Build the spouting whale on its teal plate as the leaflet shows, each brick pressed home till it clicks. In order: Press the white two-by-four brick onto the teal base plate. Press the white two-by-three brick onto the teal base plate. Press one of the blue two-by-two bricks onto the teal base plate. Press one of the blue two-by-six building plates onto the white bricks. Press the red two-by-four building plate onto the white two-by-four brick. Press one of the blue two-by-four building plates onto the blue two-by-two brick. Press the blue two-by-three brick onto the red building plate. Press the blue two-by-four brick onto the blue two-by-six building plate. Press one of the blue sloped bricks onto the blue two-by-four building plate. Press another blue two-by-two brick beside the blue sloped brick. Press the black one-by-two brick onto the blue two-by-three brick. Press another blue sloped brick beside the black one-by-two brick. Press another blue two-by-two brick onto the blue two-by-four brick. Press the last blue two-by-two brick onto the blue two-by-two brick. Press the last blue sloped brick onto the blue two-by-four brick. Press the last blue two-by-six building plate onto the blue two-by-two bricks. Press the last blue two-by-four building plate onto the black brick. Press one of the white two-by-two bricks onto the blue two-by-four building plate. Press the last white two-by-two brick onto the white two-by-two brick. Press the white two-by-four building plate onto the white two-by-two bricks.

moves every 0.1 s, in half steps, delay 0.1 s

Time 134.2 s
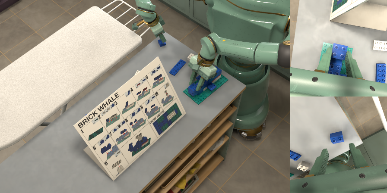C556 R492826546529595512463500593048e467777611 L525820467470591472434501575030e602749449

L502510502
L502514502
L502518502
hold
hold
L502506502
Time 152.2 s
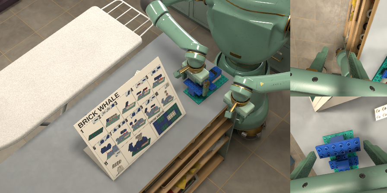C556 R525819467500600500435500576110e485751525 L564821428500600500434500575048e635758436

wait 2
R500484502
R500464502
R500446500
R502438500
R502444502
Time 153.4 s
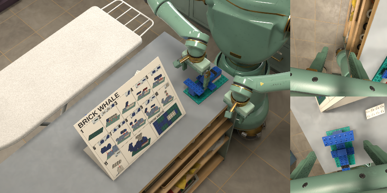C556 R525803467500600500435500576110e487742528 L564821428500600500434500575048e635758436

B501500505
B504499519
B508499534
B510500541
B508500536
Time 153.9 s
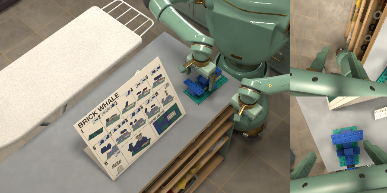C556 R531803460500600500430500571110e488742520 L572821424500600500429500570048e641758436

B504500521
hold
hold
hold
hold
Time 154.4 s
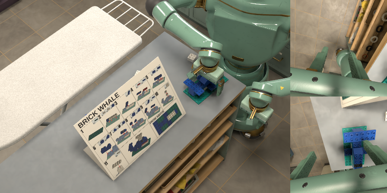C556 R536803455500600500426500567110e491742511 L579821421500600500425500567048e649758438

hold
hold
R487500525502492498470
R471502550502484498500
R456502574504478496500
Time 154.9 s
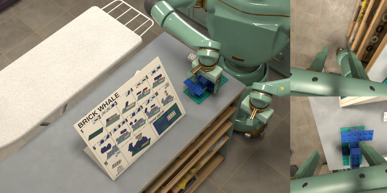C556 R534803458501600501423500564080e489742512 L579821421500600500425500567048e649758438

R447504587506472496500
R441504593508468496500
R439506593510466497500
R435506592510464497500
R433506588510462497500
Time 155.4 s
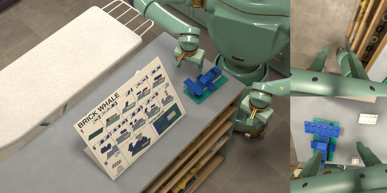C556 R519805481503600506408500540080e472746530 L579821421500600500425500567048e649758438

R429506586512460497500
R425506584512458499500
R419508582514454501500
R414510575514450501500
R408510565516448501500
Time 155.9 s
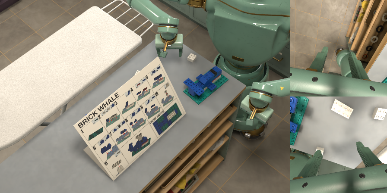C556 R498807504501599517400500502080e461755553 L579821421500600500425500567048e649758438

R403510557516444503500
R395512544516440507500e495522548
R390514528516436509500e500508534
R389514506515436511500e499506518
R393514486515436511500e496514500
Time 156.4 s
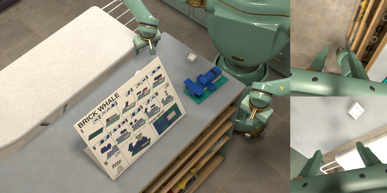C556 R470811515485595526414500449080e458762569 L579821421500600500425500567048e649758438

R396514466513436513500e495522482 Le498500500
R401514448509438515500e494526472 Le500502500
R406516433507440514500
R414516421505444514500
R423514412503448514500
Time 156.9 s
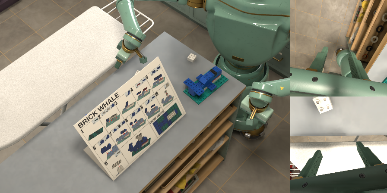C556 R444815502462590521455501411080e457768564 L579821421500600500425500567048e649758437

R431512408501450514500
R437512404499454514500
R440514400499458512500
R446514397497460512500
R452514397495462512500
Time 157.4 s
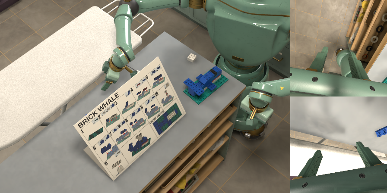C556 R425820477448585504494501400080e458776548 L579821421500600500425500567048e649758437

R454514395495462512500
R458514393497464512500
R462516398495468510500
R467518408496472508500
R476518429496478508500
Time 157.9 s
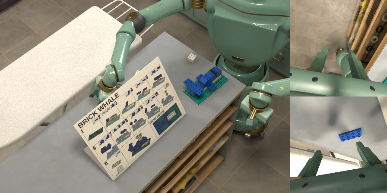C556 R413825448443581484527501404080e467782525 L579821421500600500425500567048e649758437

R487518451496486506500
R493510476496492504500
hold
hold
R502500500500500502500
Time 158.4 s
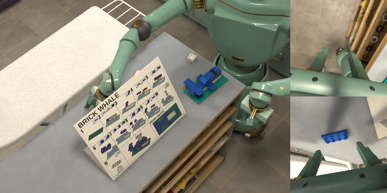C556 R411828441443579479534500406080e471784519 L579821421500600500425500567048e649758437

hold
R500498500
hold
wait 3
R502498500
R504498498
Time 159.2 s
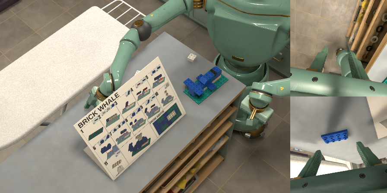C556 R411828441442579479534500406080e471784519 L579821421500600500425500567048e649758437

hold
hold
hold
R498516506
R496532508
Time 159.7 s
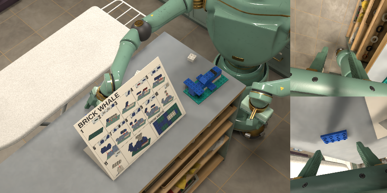C556 R411828441442579479534500406080e471784519 L579821421500600500425500567048e649758437

R496536506500502500500
R500526504
R502514502
R500506502
hold
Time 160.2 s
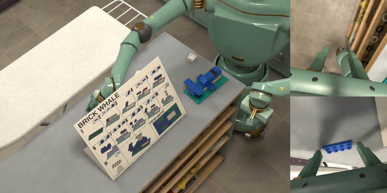C556 R410835442442579480533500406080e471787519 L579821421500600500425500567048e649758437

hold
R500498500500500500460
R500498500500500500460
R502498500500500500460
R502498502500500500490
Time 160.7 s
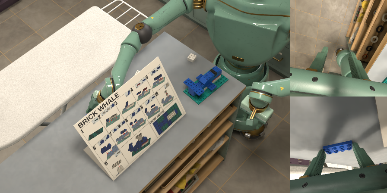C556 R410836442442579480533501406063e472787519 L579821421500600500425500567048e649758437

R500498502500500500490
R500498502500500500490
hold
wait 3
R506484508498498500500e485486517
R511470517500496500500e476480537
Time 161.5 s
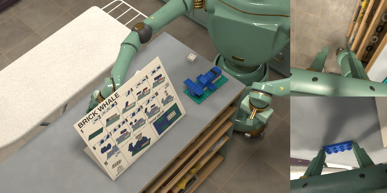C556 R410836442442579480533501406063e471787519 L579821421500600500425500567048e649758437

R528466540500490498500
R545472561500484498500
R554482575500482498500
R560492579502482498500
R561498582502480498500
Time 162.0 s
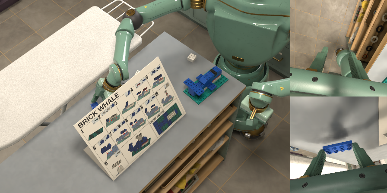C556 R419829453444578473543500410063e460784539 L579821421500600500425500567048e649758437

R559502581502480498500
R559506581502480498500
R560510579500480500500
R556516573500480500500
R548520565502484498500
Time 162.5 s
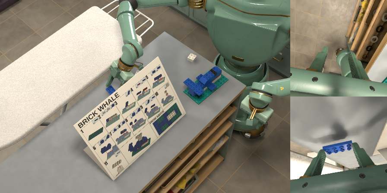C556 R437830477450578462561500421063e456783571 L579821421500600500425500567048e649758437

R535524546502488498500
R522524527500492498500
R509518515
R502508506500500500517
hold
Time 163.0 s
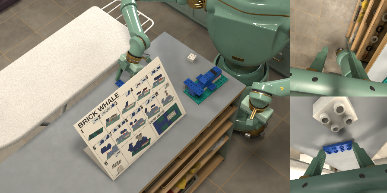C556 R444835485454579459567500426063e457783579 L579821421500600500425500567048e649758437

R502500500
hold
hold
hold
R500478502500502498500
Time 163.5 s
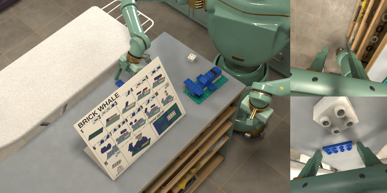C556 R444835485454579459567500425080e457783578 L579821421500600500425500567048e649758437

R500460502502508496500
R498460504508526492500
R496468504513544485500e491488447
R496476504511554481500
R498484506511558479468
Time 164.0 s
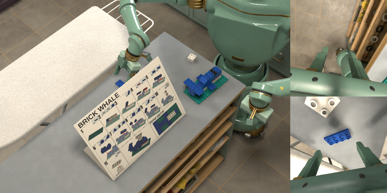C556 R443827486454585474547499412080e456781573 L579821421500600500425500567048e649758437

R500488506509558476500
R502492504505558476500
R502494502503558476500
R502496500501556478500
R504496500499556478500
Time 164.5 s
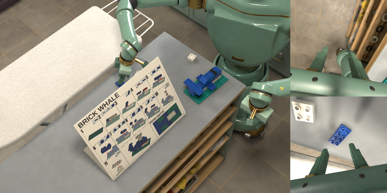C556 R443825487470595503490500401048e456777557 L579821421500600500425500567048e649758437

R504498500495556476500
R504500498491556477500
R504502496489556479500
R502502494489552481500
R502502494489548483500
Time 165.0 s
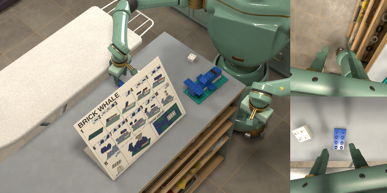C556 R444826486491599506445500417048e457776554 L579821421500600500425500567048e649758437

R502504496491538487500
R500506498492524492500
R500504500494512496500
hold
hold
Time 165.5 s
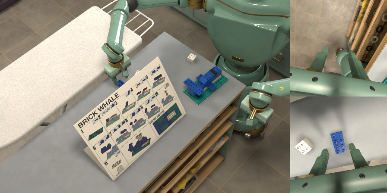C556 R444827485500600500426500433048e456776556 L579821421500600500425500567048e649758437

hold
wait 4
R500522502
R498544502
R498546502
R500536502
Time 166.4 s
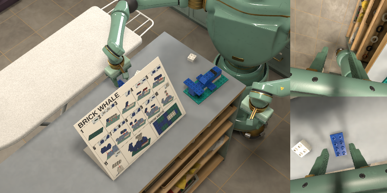C556 R444832485500600500426500433048e456778556 L579821421500600500425500567048e649758437

R502520502
R502506500
hold
hold
R500500502500500500460
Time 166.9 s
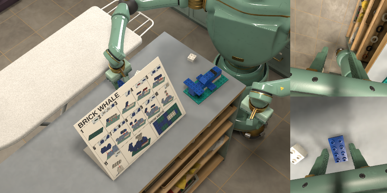C556 R444837485500600500426500433048e456780556 L579821421500600500425500567048e649758437

R500500502500500500460
R500498500500500500464
R500498500
hold
hold
R508480508500498500500
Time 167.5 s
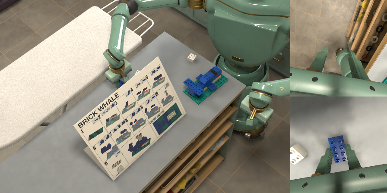C556 R444837485500600500426500433031e456780556 L579821421500600500425500567048e649758437

R517460519500494500500
R538452538500484500500e498476540
R561452558500474500500
R579456563502466498500
R589460559502462498500
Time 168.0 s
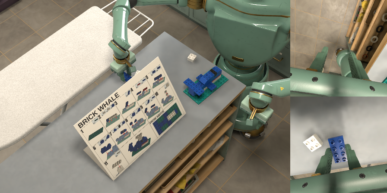C556 R454827495499600499436499423031e456776568 L579821421500600500425500567048e649759437

R593466547502458498500
R600470538502456498500
R607472522502454500500
R610476508502452498500
R611478494502450498500
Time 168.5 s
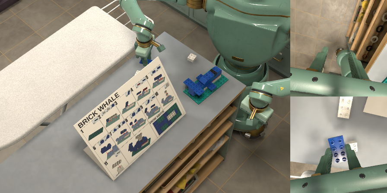C556 R477819504499600499467499405031e456774572 L579821421500600500425500567048e649759437

R609480484502452498500
R608484476500454498500
R608486468500452498500
R606486462500452498500
R606488460500454500500
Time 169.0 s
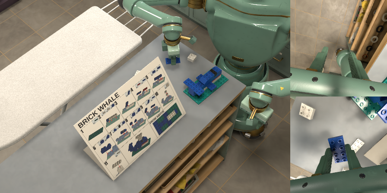C556 R506814499500600500512500401031e458769551 L579821421500600500425500567048e649758437

R606492460500456498500
R606496460498454498500
R602500462498454498500
R596504467500458498500
R575512478500468498500
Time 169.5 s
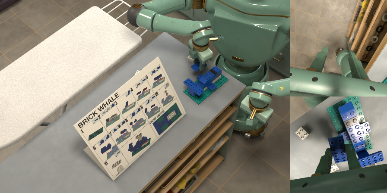C556 R534813488499600500552501415031e471765520 L579821421500600500425500567048e649758437

R551516489498480498500
R524512495498490498500
R508506498
R502502500
hold
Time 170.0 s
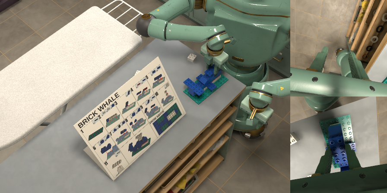C556 R546816484500600500566500425031e479768510 L579821421500600500425500567048e649758437

hold
R500504502
R502508502
R502508502
R500506502
R500504502
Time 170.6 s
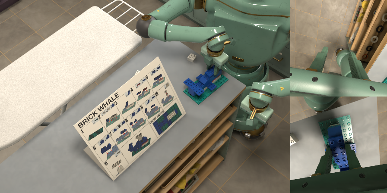C556 R546817484500600500566500425031e479769510 L579821421500600500425500567048e649759437

R502504502
R502506502
R502508502
R500510500
R500516500
